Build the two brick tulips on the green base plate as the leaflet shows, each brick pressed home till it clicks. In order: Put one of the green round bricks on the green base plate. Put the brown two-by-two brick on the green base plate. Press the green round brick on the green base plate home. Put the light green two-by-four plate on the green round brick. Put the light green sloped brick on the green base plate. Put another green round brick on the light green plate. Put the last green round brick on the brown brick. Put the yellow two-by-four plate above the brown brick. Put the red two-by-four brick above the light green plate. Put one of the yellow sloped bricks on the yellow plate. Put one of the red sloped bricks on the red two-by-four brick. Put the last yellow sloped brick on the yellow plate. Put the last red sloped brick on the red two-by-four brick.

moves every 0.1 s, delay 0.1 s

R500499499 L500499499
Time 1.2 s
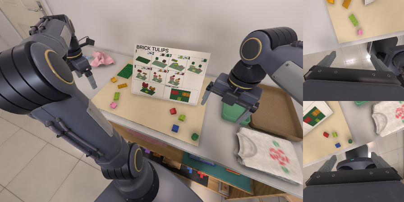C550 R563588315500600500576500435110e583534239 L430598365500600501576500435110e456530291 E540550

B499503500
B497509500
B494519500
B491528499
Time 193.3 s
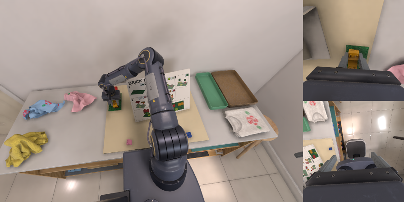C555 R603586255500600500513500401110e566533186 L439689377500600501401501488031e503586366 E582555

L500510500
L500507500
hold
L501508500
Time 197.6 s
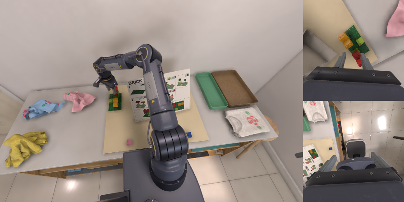C555 R603586255500600500513500401110e567533185 L435672394500600499421500561046e500581364 E582555

L498499514500519500500
L498498513500518500500
L498499513500518500500
L500499515500518499500
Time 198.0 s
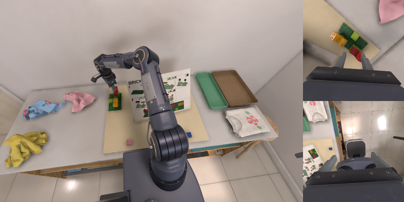C555 R603586255500600500513500401110e567533185 L434672401499600499440500580046e497584364 E582555

L501500517500519500504
L501501518501519500500
L502502518501518500506
L501501518500516500500
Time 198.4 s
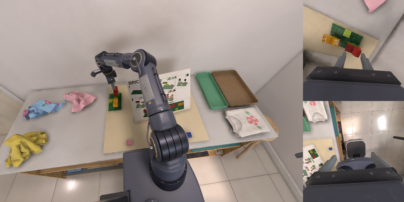C555 R603586255500600500513500401110e567533185 L434672408500600499464501593050e494588364 E582555

L501501516500515500500
L500500511501511500500
L501499506501507500500
hold
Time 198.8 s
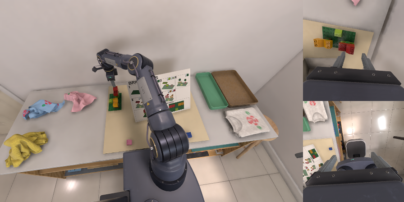C555 R603586255500600500513500401110e567533185 L435673415499600500483500599052e491592364 E582555

hold
L500500499500500500500
hold
L500499499
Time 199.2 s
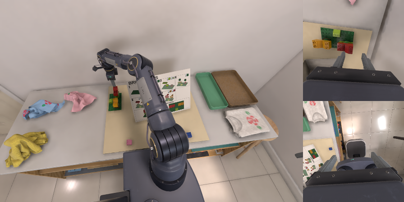C555 R603586255500600500513500401110e567533185 L435673415499600500485500599052e491592364 E582555

B501500500
B508500500
B522500500
B537500500
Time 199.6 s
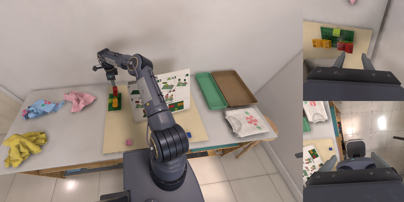C555 R604586255501600500513500401110e568533185 L436673415500600500485500599052e493592364 E582555

B549500500
B556500500
B559500500
B555500500
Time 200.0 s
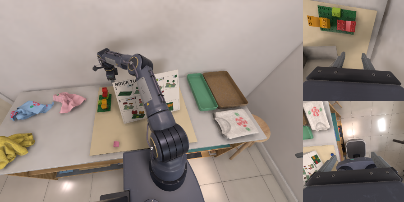C555 R603586255500600500513500401110e566533185 L435673415499600500485500599052e491592364 E582555

B548500500
B538500500
B523500500
hold
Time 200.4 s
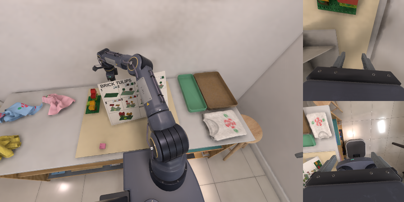C555 R603586255500600500513500401110e565533185 L434673415499600500485500599052e490592364 E582555

hold
hold
hold
hold
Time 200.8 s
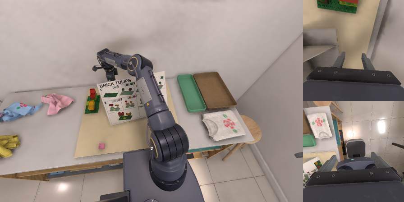C555 R603586255500600500513500401110e567533185 L435673415499600500485500599052e492592364 E582555

hold
hold
L504500500
L511501501500500501500
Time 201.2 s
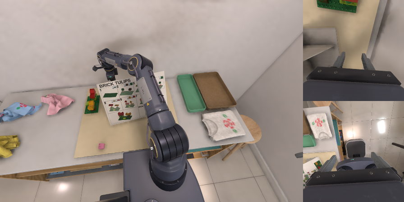C555 R603586255500600500513500401110e567533185 L436673415499600500485500599052e492592364 E582555

L521502504
L529503506500500502500
L535505507
L537505508500500502500
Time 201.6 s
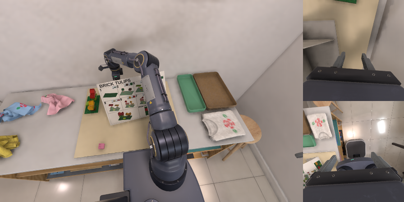C555 R603586255500600500513500401110e567533185 L447675418497600500485500599052e501588366 E582555

L538505509499500503500
L538505508499500503500
L539505507500500503500
L538504506500500503500
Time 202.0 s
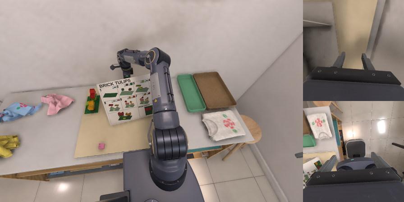C555 R603586255500600500513500401110e566533185 L463677421493600499485500599052e514586367 E582555

L539505506499500504500
L539506506499500504500
L539506507499500504500
L537505508499500504500
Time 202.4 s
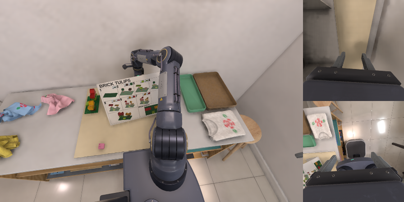C555 R603586255500600500513500401110e566533185 L479680424487599498485500599052e526586367 E582555

L538505510499500504500
L538505509500500505500
L537505506500500505500e529512498
L539505505499500505500
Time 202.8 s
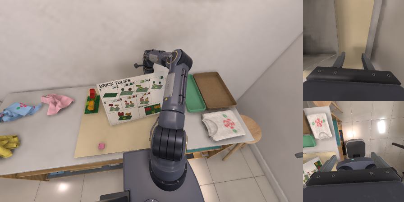C555 R603586255500600500513500401110e566533185 L496682428480598497485500599052e538589366 E582555

L538507504499500506500
L538508505499500506500
L537508504499500505500
L537508503499500504500
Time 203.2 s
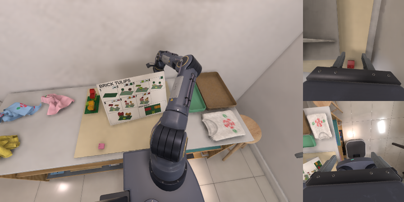C555 R603586255500600500513500401110e566533185 L512686431472596495484501599052e548596364 E582555

L536508502500500504500
L533508502500500503500
L523507501500500502500
L513504501500500501500
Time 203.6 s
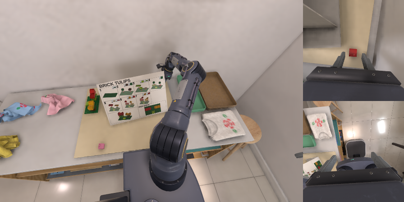C555 R603586255500600500513500401110e566533185 L526689432468594495484500599052e553602363 E582555

L505501500
L501499500
hold
hold
L498501499
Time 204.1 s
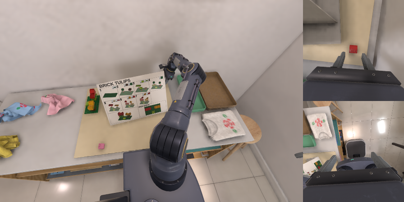C555 R603586255500600500513500401110e566533185 L527690432467594495484500599052e553603363 E582555

L496504499500500500496
L494507498
L493510497500499500492
L493513496
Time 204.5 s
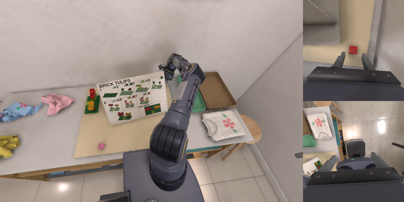C555 R603586255500600500513500401110e566533185 L526692432467594494484500599048e552605363 E582555

L493515497
L493514498
L493513499
L495509500
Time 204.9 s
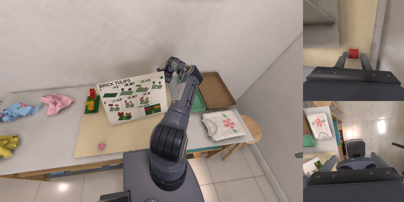C555 R603586255500600500513500401110e566533185 L523699431467594494483501599044e551609364 E582555

L497506500
hold
hold
hold
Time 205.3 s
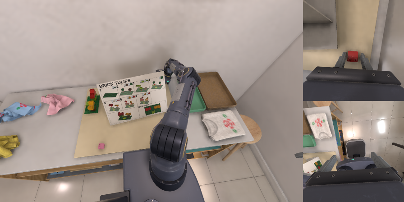C555 R603586255500600500513500401110e566533185 L522701431467594494483500599044e550611365 E582555

L499499499500500500460
L499499499500500500460
L499499498500500500460
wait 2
L499499499500500500469
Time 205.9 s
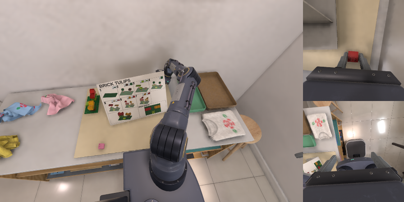C555 R603586255500600500513500401110e566533185 L522701431467594494483501599031e550611365 E582555

hold
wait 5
L501494499
L502488499
L504480500
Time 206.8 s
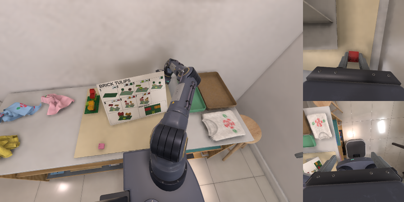C555 R603586255500600500513500401110e566533185 L522700431467594494483501599030e551609364 E582555

L503474500
L494472499501500498500
L482475497501500497500
L471480496501501496500
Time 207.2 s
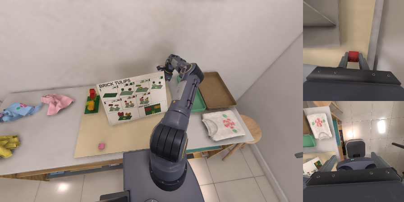C555 R603586255500600500513500401110e566533185 L521690431469595495484500599030e551600364 E582555

L465484494500501496500
L461487494500501495500e483484502
L460487494501502494500
L459488493501502494500
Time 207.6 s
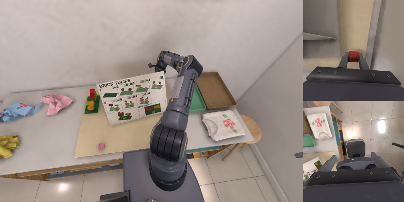C555 R603586255500600500513500401110e566533185 L507684430475597496485501599030e544592365 E582555

L461488493501502495500
L463488493501502495500
L462487493501503495500
L463487492500504496500
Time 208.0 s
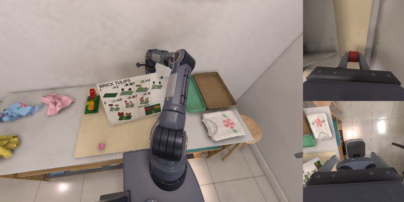C555 R603586255500600500513500401110e566533185 L491679427482598498489500599030e533586366 E582555

L462485491500506497500
L463484492500506497500
L462484492500506497500
L461486492500506498500
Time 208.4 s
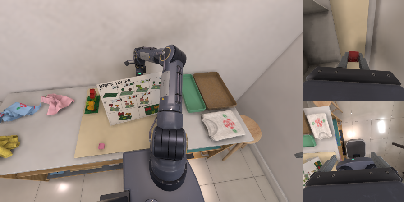C555 R603586255500600500513500401110e566533185 L475674425487599499497501600030e522582366 E582555

L461486491501507498500
L463486490500508498500
L462485489500510498500
L464486489500512499500
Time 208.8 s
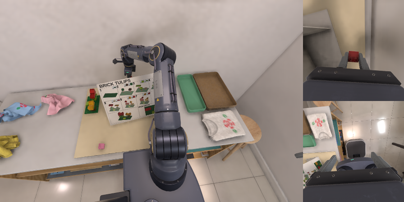C555 R603586255500600500513500401110e566533185 L459668421490599500508501600030e511580365 E582555

L464485488500514500500
L463485488500515500500
L462485489500515500500
L461486490500515500500
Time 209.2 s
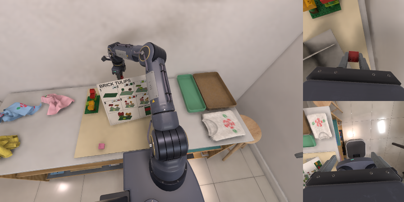C555 R603586255500600500513500401110e567533185 L444662417491600502528501596030e501578363 E582555

L462487490501515500500
L464488489501515501500
L467489489501516501500
L468491487501518501500
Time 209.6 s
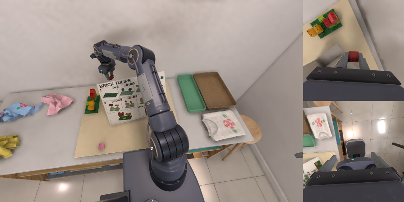C555 R603586255500600500513500401110e567533185 L428657413491599505549500587030e490579360 E582555

L470495486501518502500e482504494
L471496487501518502500
L471496488502518502500
L472496488502518501500
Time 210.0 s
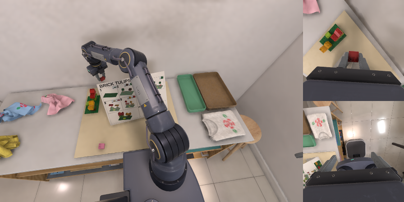C555 R603586255500600500513500401110e567533185 L415655409491599508571501571030e481581356 E582555

L474498489502518501500
L477502489503518502500
L478506488504518503500
L480509488505518503500
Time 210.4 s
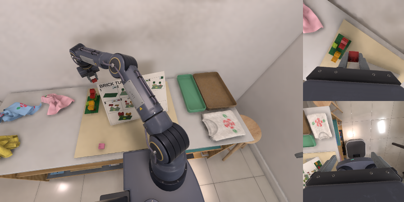C555 R603586255500600500513500401110e567533185 L405655404492599515587500549030e474583352 E582555

L482511489505517502500
L483513489505517502500
L484517490505516502500
L487524492506513502500
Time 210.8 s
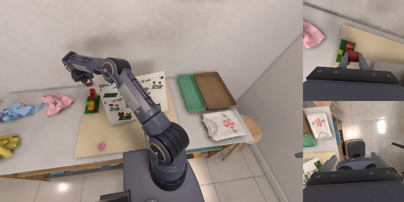C555 R603586255500600500513500401110e567533185 L397660400493597523597500526030e467585348 E582555

L491531494507510502500e491514496
L495533495506507502500e493516500
L498532496504504501500e496517501
L499525498
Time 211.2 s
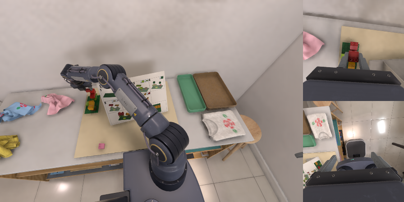C555 R603586255500600500513500401110e567533185 L394673398495595532599501513030e463592347 E582555

L500516499
L500506499
hold
hold
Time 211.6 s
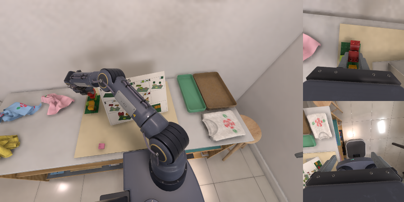C555 R603586255500600500513500401110e567533185 L394679398495594533599501512030e462595347 E582555

hold
hold
L501499499500501500500
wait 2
L501501500
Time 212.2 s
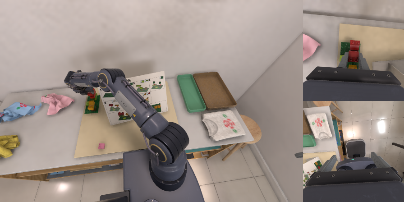C555 R603586255500600500513500401110e567533185 L394679398495594533599501511030e462594347 E582555

L501504500500499500500
L501506500
L501505499
L501503499
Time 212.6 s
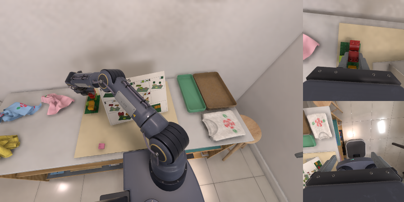C555 R603586255500600500513500401110e567533185 L394682398495594533599501512030e462596347 E582555

hold
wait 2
L501499500
hold
hold
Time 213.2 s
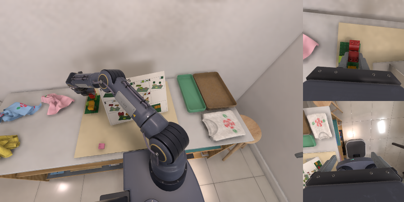C555 R603586255500600500513500401110e567533185 L395682398495594533599501512030e462596348 E582555

L500499500
hold
hold
L500500499
hold
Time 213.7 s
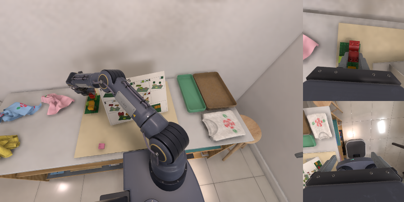C555 R603586255500600500513500401110e567533185 L394682398495594533599501512030e462596348 E582555

L500501499
L500501499
L500502498
L500503498
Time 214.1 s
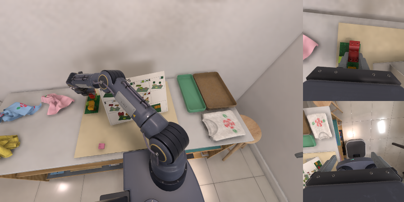C555 R603586255500600500513500401110e567533185 L394683398495594533599501512030e462597348 E582555

L500503498
L501504498
L501505498
L501506499
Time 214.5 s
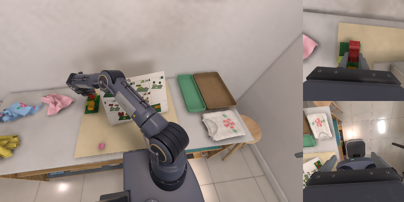C555 R603586255500600500513500401110e567533186 L394683398495594534599501512030e462597348 E582555

L501507499
L500507499
L500506499
hold
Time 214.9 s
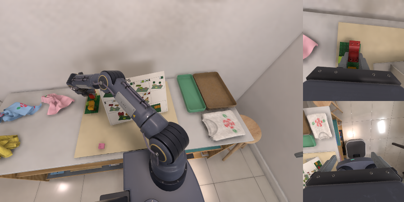C555 R603586255500600500513500401110e567533186 L394684399495594533599501512030e461598348 E582555

hold
L500504499
L501502499
L500501499
L500499499
L500498499
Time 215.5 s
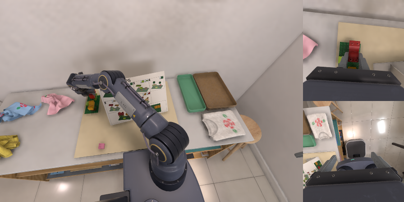C555 R603586255500600500513500401110e567533186 L394684398495594533599501512030e462597347 E582555

L500497499
L500496499
L500495500
hold
hold
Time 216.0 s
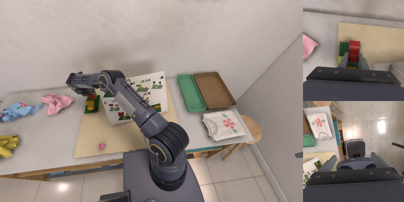C555 R603586255500600500513500401110e567533185 L394683398495594533599501512030e462597347 E582555

hold
L501501499
L501503499500500500519
L501503499
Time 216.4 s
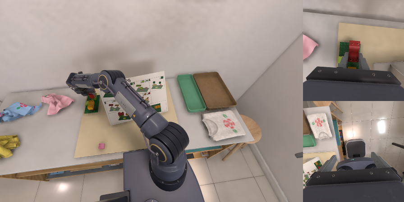C555 R603586255500600500513500401110e567533185 L394684398495594533599501512030e462597347 E582555

hold
hold
hold
hold
L501495498
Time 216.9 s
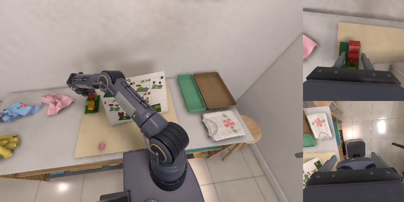C555 R603586255500600500513500401110e567533185 L394684398495594533599501512049e462597347 E582555

L501489497
L501481493
L500475489500500500515
L500470484e507476499
